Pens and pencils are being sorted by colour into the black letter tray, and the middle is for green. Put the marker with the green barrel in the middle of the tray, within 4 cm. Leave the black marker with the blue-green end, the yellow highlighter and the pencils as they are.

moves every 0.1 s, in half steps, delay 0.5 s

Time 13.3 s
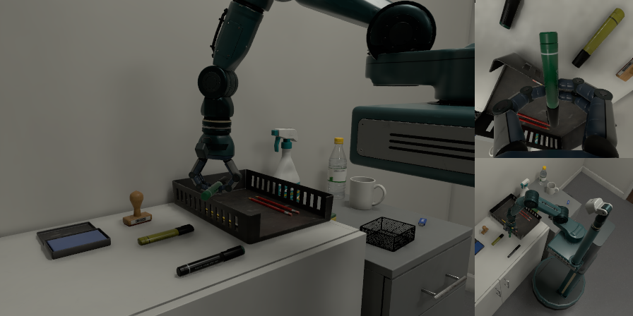C511 R489557445496600501404496526013t500484608i510511609m490511609e520451434

R535540572500450500500
R532550567500452500500
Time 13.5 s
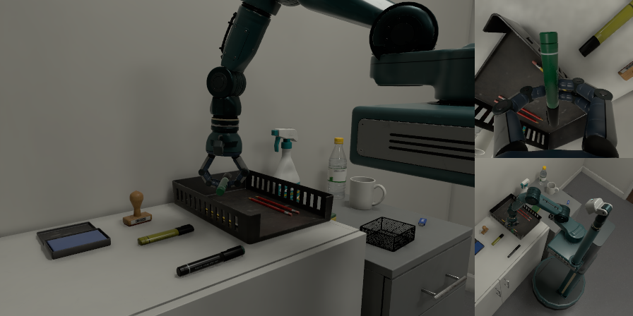C511 R493557454496600500400496508013t500484608i510511609m490511609e524452441

R527556550503460500500
R518556533503470500500
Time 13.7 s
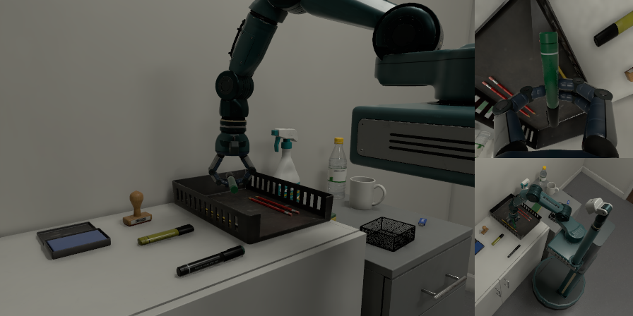C511 R498559466496600499401496485013t500484608i510511609m490511609e528455447

R510546516501484501500
R506534506
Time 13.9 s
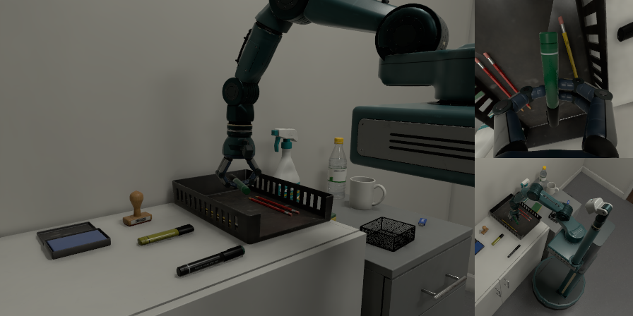C511 R501562473497600499404497471013t500484608i510511609m490511609e531459453

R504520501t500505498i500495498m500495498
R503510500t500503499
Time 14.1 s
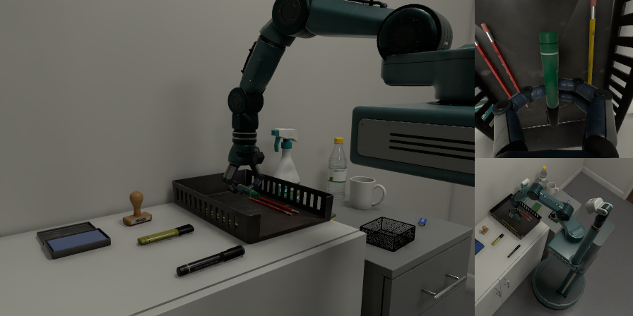C511 R505569481498600498413497451013t500484608i510511609m490511609e533465458

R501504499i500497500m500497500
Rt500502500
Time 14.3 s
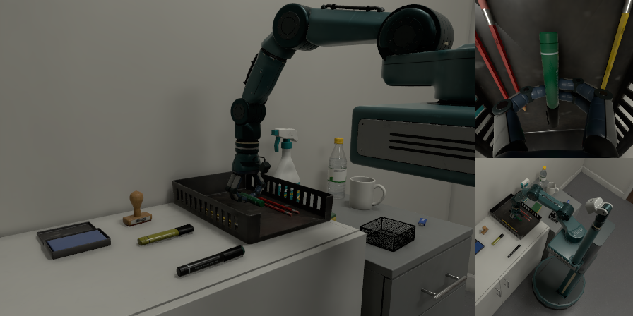C511 R506575484498600498418497443013t500484608i510511609m490511609e534471461

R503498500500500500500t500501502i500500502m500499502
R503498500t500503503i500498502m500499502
